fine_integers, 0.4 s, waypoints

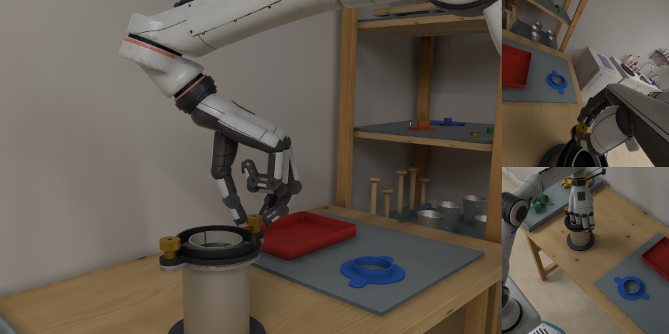R 602 70 190, -2 -3 -100, -57 -82 4, 21, tips 21 44 177, 34 85 178, 9 87 178, -14 57 94, -30 55 84. Base. Camera 27 574 404, 74 -64 -18, -65 -76 0
60209,6990,19037,29641,-9229,-130,2064,2118,4365,17671,3381,8461,17846,878,8658,17763,-1409,5669,9392,-3030,5539,8439,0,0,0

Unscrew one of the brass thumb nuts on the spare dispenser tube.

60176,7032,18936,30004,-7912,-151,256,2419,6921,16843,3194,7275,17394,779,7640,17321,-1400,5693,8676,-2915,5663,7756,14,-8,-1
